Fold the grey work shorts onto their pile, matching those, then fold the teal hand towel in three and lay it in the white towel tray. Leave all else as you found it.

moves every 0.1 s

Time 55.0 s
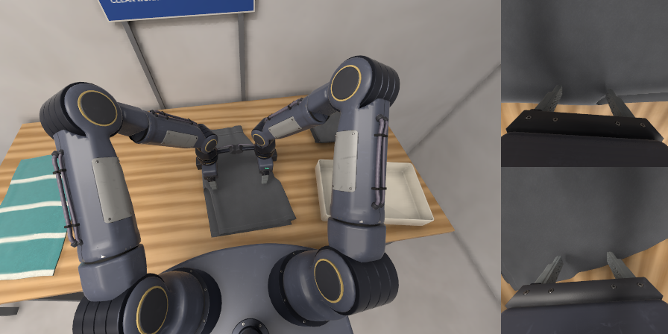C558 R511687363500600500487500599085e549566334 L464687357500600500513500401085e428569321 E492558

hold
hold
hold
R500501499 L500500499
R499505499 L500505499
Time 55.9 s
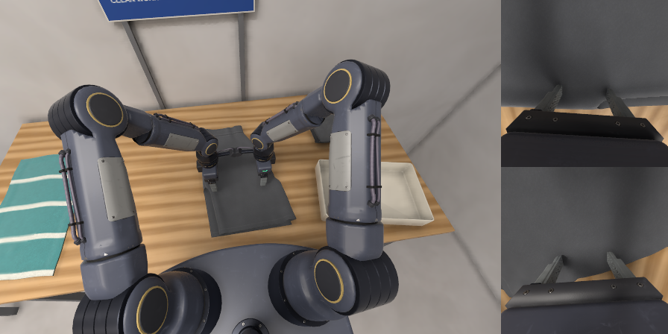C558 R510692363500600500488500599085e547569336 L464692357500600500513500401085e429572322 E492558

R499505498 L500504499
R500503499 L500502499
R500503499 L500502499
R500503499 L500503499
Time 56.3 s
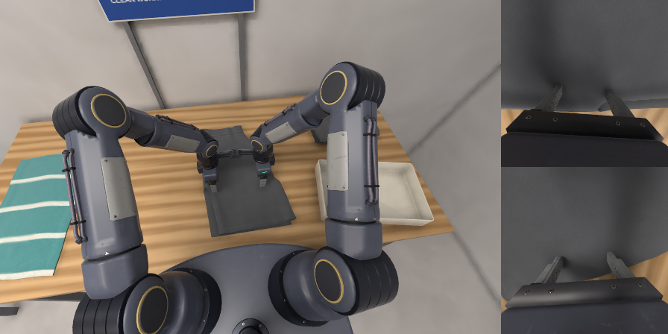C558 R510693363500600500487500599085e546570337 L464693357500600500513500401085e429573323 E492558

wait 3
L500502499
R500502499
hold
R500502499500500500490 L500502499500500500490
R500502499500500500490 L500502499500500500490
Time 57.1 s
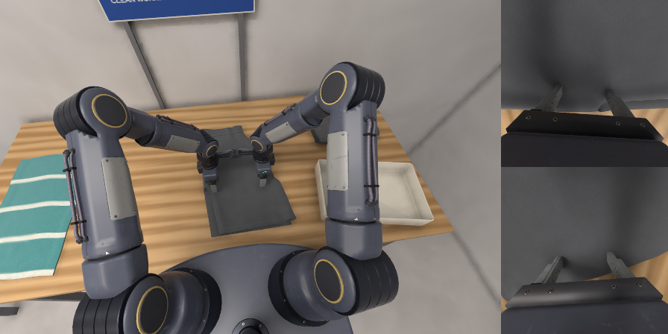C558 R510693364500600500487500599085e546570338 L464693358500600500513500401085e429573324 E492558

R500502499500500500490 L500502499500500500490
hold
L500502499500500500503
hold
R500502498500500500494 L500502498500500500495
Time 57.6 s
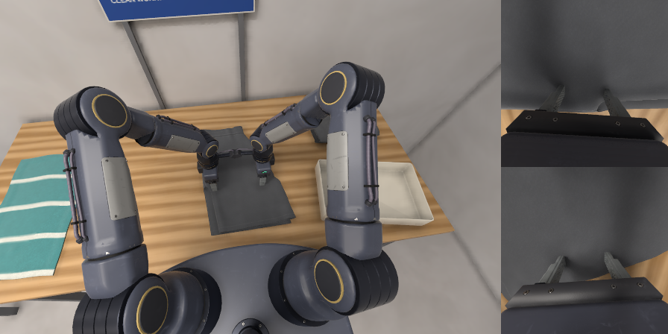C558 R509693364500600500487500599070e546570337 L464693358500600500513500401075e429573324 E492558

hold
L500503499
hold
L500502498
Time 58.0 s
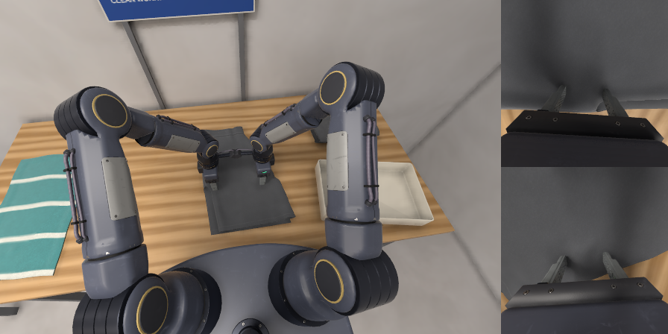C558 R509693363500600500487500599070e546570337 L464693358500600500513500401071e429573324 E492558

R501503499
R501503499500500500492 L499502498500500500492
R500502499
hold
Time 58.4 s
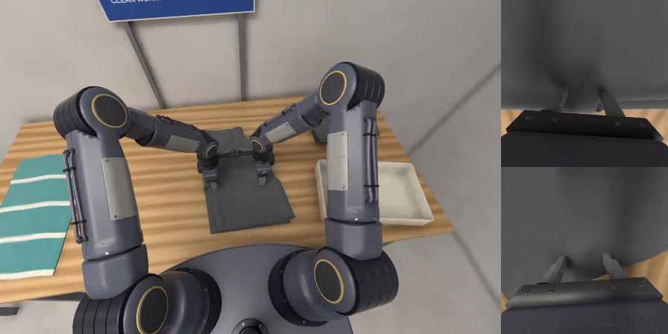C558 R509693363500600500487500599070e546570337 L464693358501600500513500401063e429573324 E492558

hold
hold
L500503499
R501503498500500500493 L500503499500500501492
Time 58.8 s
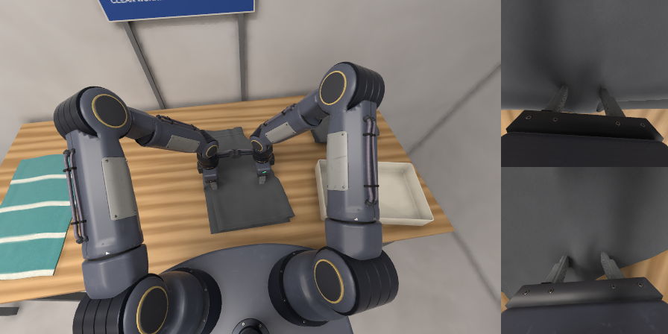C558 R509693364500600500487500599056e546570337 L464693358500600500513500401063e429573324 E492558

L499502498
R501502499
hold
hold
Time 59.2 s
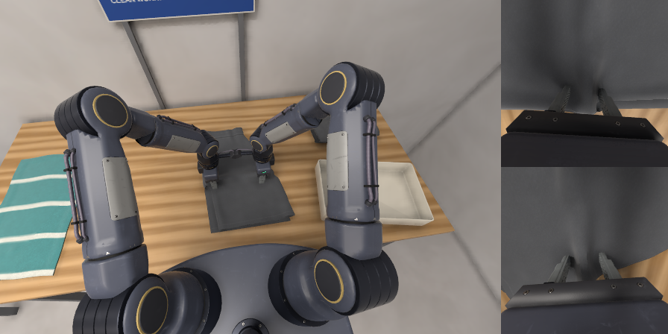C558 R509693363500600500487500599056e546570337 L464693358500600500513500401055e430573324 E492558

hold
R501503499500500500492 L499502499500500500493
hold
R501502499 L500503499
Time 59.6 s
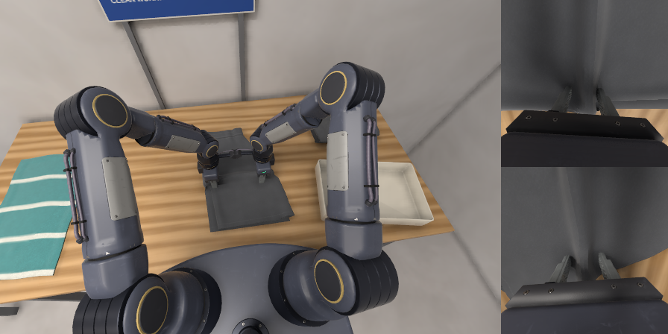C558 R509693364500600500487500599048e546570338 L464693358500600500512500401049e430573324 E492558

hold
R501503499500500500493 L499502499500500500492
hold
hold
R501502498
